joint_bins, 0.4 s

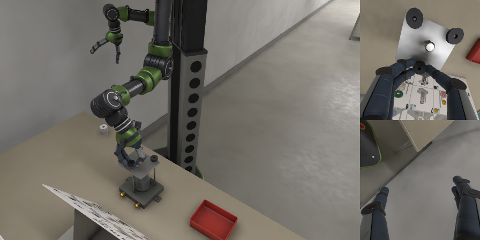R joints 0 -40 142 0 -111 0, 270 -220 273, 52 0 -85, 85 0 52, 126, tips 0 -75 146, 12 74 147, -12 74 147. L joints 43 3 96 -41 -97 -93, 323 546 195, 1 1 -100, -71 70 0, 18, tips 0 18 145, 12 -17 147, -12 -16 147. Torso joints 816. Base. Camera 442 1222 882, -33 -73 -59, -92 38 4

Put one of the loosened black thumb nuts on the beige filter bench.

127 128 128 128 128 129 255 128 128 128 128 128 128 128 128 128 155 112 165 134 144 76 6 128 128 128 128 128 128 128 128 128 128 128 128 128
